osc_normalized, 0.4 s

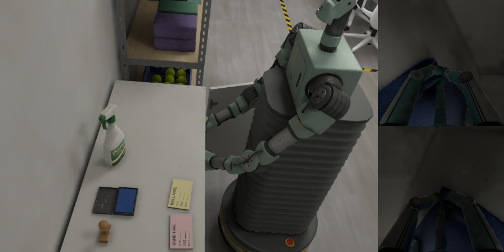R 619 -135 612, 84 4 -54, -54 -4 -84, 4, tips 0 -8 148, 11 3 146, -10 6 146. L 618 67 611, 83 -11 -55, 54 -8 83, 2, tips 0 7 147, 8 2 144, -9 -7 147. Camera 522 1120 1929, -1 -72 -69, -100 -4 6

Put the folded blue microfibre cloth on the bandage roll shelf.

[-0.014, -0.039, 0.007, 0.000, 0.000, 0.000, 0.16, 0.000, -0.308, 0.073, 0.302, 0.185, 0.108, -0.295, 0.174, 0.104, -0.010, 0.045, 0.008, 0.000, 0.000, 0.000, 0.16, 0.000, 0.297, 0.072, 0.301, -0.190, 0.105, -0.308, -0.179, 0.108]
